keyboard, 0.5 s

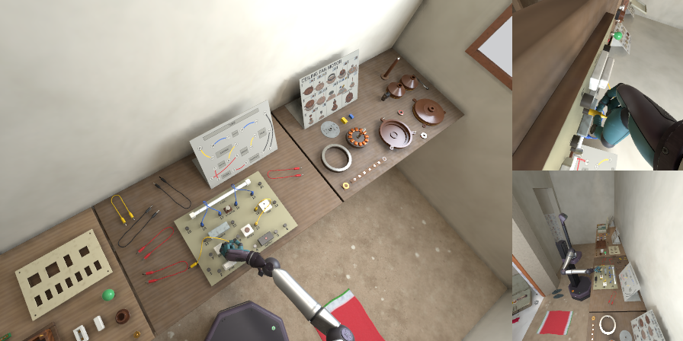R -14 1275 209, -40 39 83, -91 -6 -42, 0, tips 17 36 106, 19 56 108, 7 45 63, -10 43 56, -22 41 51. Base. Camera 1323, 8 91 40, 100 -9 0

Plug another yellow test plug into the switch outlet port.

> d1 r7 s2 z9 thumb -5 -25 11 index -5 27 13 middle 0 0 1 little 0 0 1
